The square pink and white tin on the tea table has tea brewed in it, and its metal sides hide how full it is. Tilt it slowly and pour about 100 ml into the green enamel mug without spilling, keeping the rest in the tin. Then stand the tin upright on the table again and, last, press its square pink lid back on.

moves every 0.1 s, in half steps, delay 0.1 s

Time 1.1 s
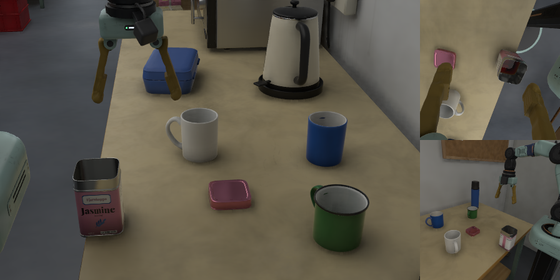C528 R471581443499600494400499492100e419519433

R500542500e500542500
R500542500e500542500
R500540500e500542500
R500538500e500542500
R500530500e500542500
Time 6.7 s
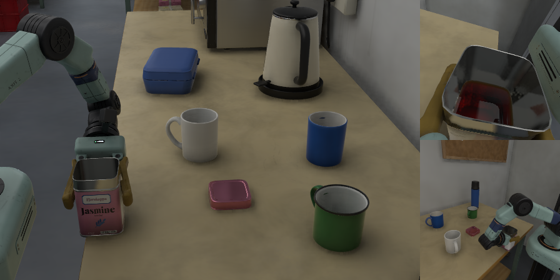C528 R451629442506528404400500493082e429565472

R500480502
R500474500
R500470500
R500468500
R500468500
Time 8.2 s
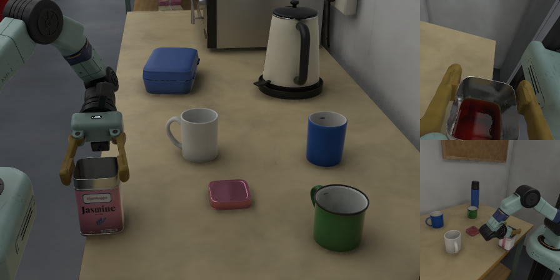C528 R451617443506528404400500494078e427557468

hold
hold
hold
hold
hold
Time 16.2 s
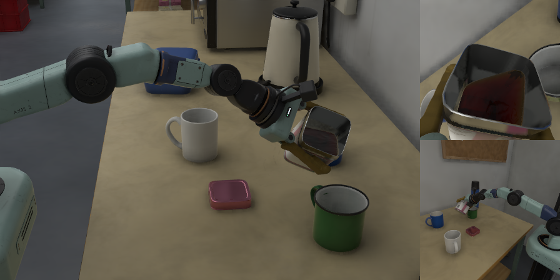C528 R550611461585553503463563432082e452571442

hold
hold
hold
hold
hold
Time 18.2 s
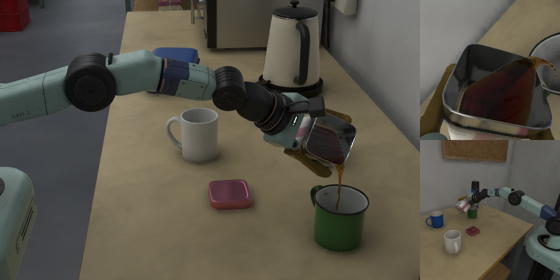C528 R551610460583554515460576448082e454572438

hold
R498496500504500501500
R498496500504500501500
R498496500504500501500
R496496499504500501500
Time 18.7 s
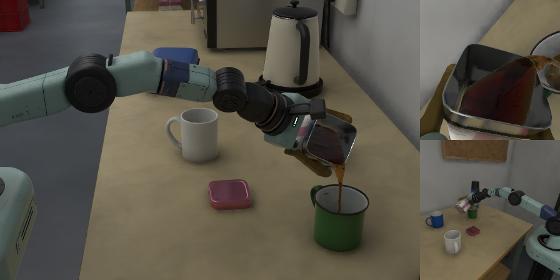C528 R551610460582554517460577451082e454572437

R496496497504500501500
R498496498504500501500
R498496500504500501500
R498498500504500501500
R498498500504500501500
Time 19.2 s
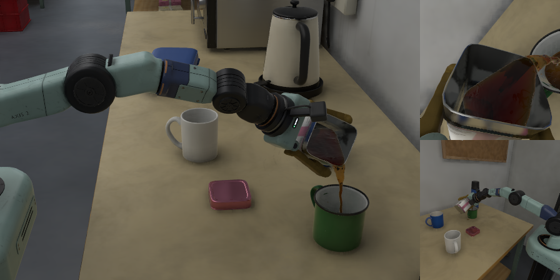C528 R551610459582554519460579453082e454572437

R498496498504500501500
R496496497504500501500
R496496499504500501500
R498496502504500501500
R498496502504500503500
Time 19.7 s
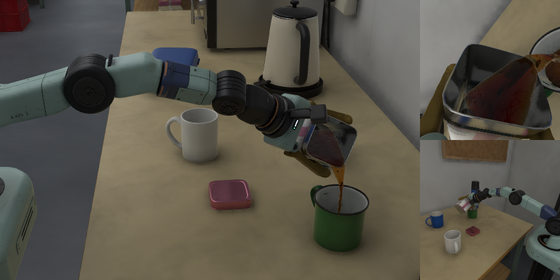C528 R550609459582553521459580456082e454572436

R498498500504500503500
R498498498504500501500
R498496498504500499500
R498496498504500501500
R498498500504500503500
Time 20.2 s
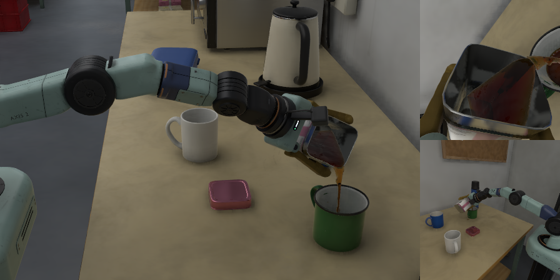C528 R551609459582553522459581458082e454572435

R498500500504500501500
R496498499504500501500
R496496497504500501500
R498498498504500501500
R498498500504500501500
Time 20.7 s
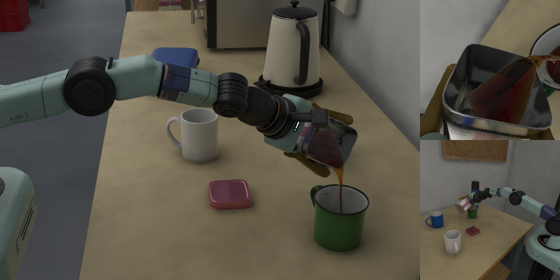C528 R550609459581553524458582461082e454572435

R498498500504500501500
R498498500504500501500
R498498500500500500500
R498496500496500499500
R498496502488500498500
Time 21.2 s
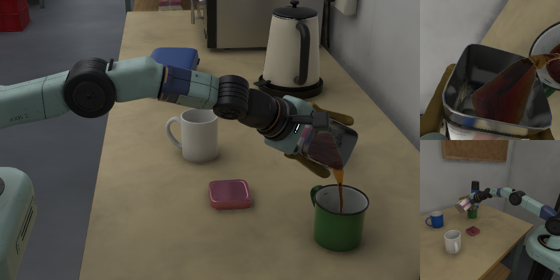C528 R551609459581553525458582462082e454573435

R498498502482500497500
R498500502478500496500
R498500502478500496500
R498500500480500497500
R498498500486500498500
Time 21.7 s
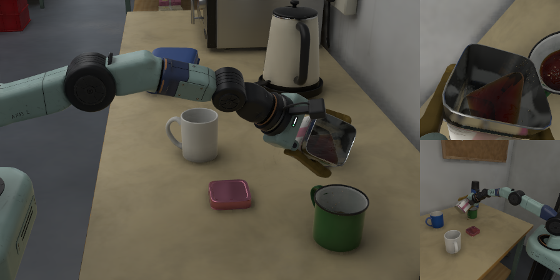C528 R550610459583554515460576448082e454572437

R498498500492500499500
hold
hold
hold
hold
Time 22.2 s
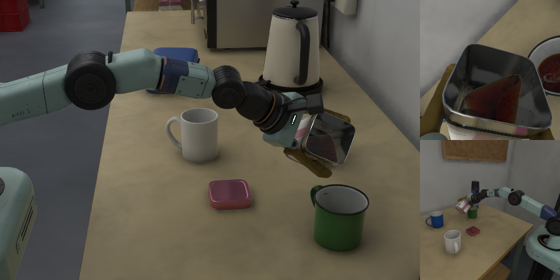C528 R550611460583554512461573444082e453572439

hold
hold
hold
hold
hold
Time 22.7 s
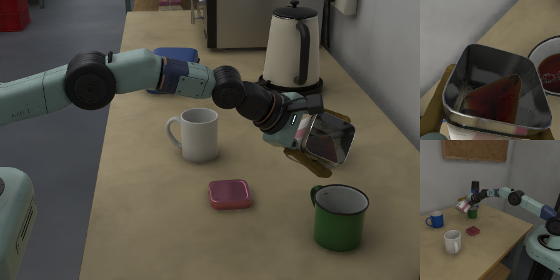C528 R550611459583554512461573444082e453572439

hold
hold
hold
hold
hold
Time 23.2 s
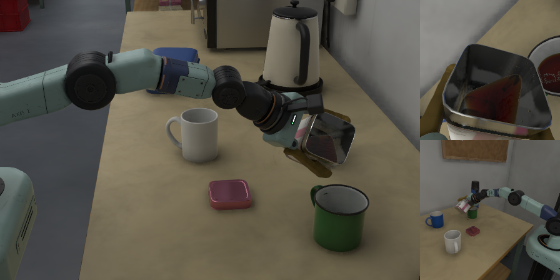C528 R550611459583554512461573444082e453572439

hold
hold
hold
hold
hold
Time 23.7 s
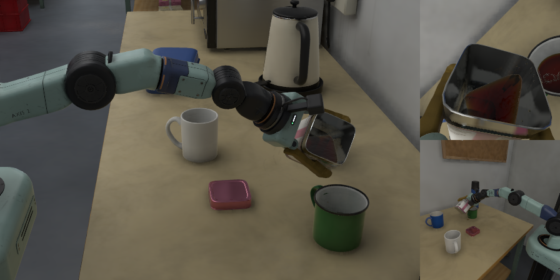C528 R550611459583554512461573444082e453572439

hold
hold
hold
hold
hold
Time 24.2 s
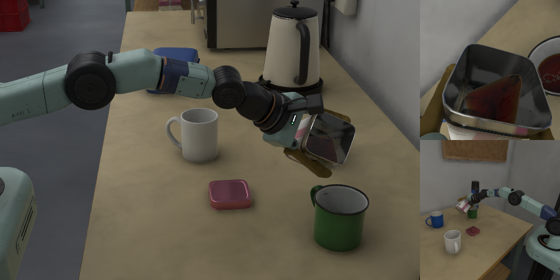C528 R550611459583554512461573444082e453572439

hold
hold
hold
hold
hold
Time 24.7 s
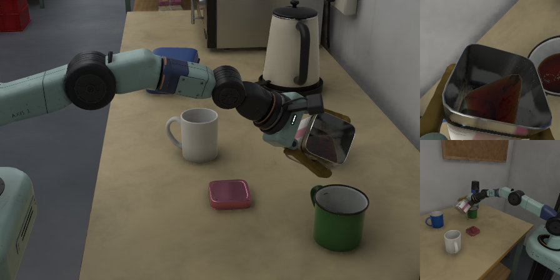C528 R550611459583554512461573444082e453572439

hold
hold
hold
R498498500494500499500
R498500500488502498500
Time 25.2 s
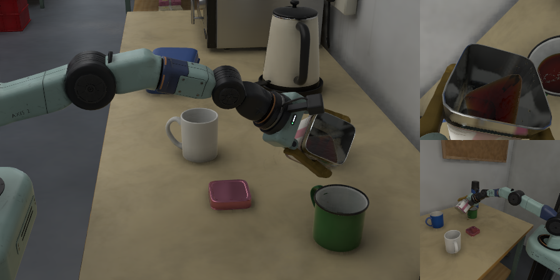C528 R550611459583554512461573443082e453572439

R497502506480502497500
R492504513474500496500
R478498523474502496500
R461490530478506496500
R449488526478510498500
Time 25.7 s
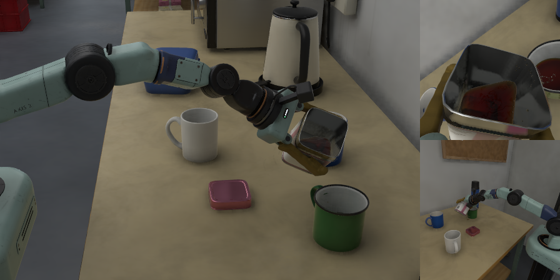C528 R548612463585553500462561431082e452570443

R441492513474514498500
R438496498470516497500
R437498490470518499500
R436502483469522501500
R437504479467522501500
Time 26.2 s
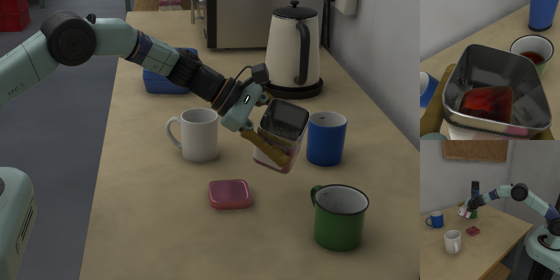C528 R533611465585548476454544423082e444560451

R439504478467522501500
R437506477467522503500
R435506477468522507500
R435506477468522507500
R435504477468522507500
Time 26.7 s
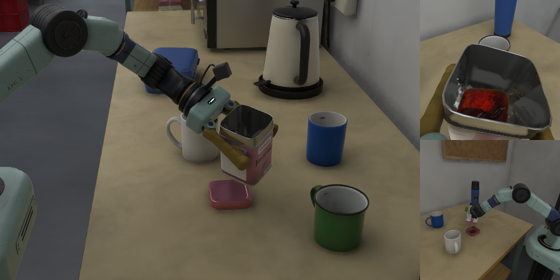C528 R517613460577538449439520423082e439559458

R433502477468524509500
R423502473474526510500
R408506471483530507500
R393508470491534505500
R389508472497538504500
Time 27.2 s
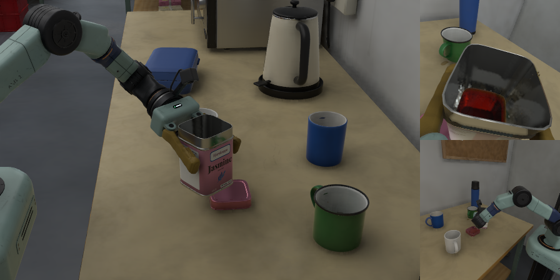C528 R498615454562529427424501436082e435560464

R389506472500540502500
R387506469500540502500
R389516470498536502500
R403536476500528502500
R426550482499520504500
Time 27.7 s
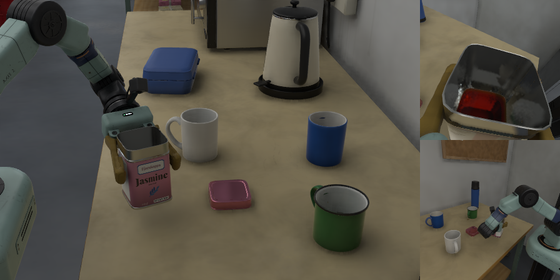C528 R470618447538528412408501461082e428557468

R459554489499512504500
R483546493
R494532497
R496518499502502500518
R496506499
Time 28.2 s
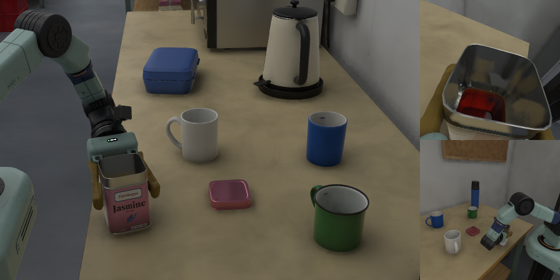C528 R463629445532528409406500467082e428564472

hold
hold
hold
hold
hold
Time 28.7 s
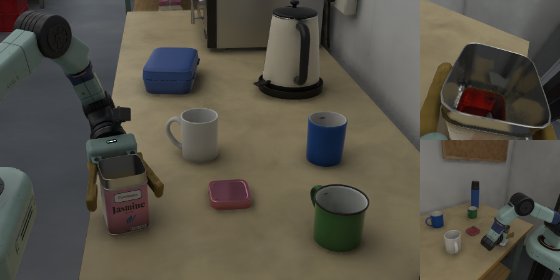C528 R463630445531529409405500467100e428564472

hold
hold
hold
R502502500
hold
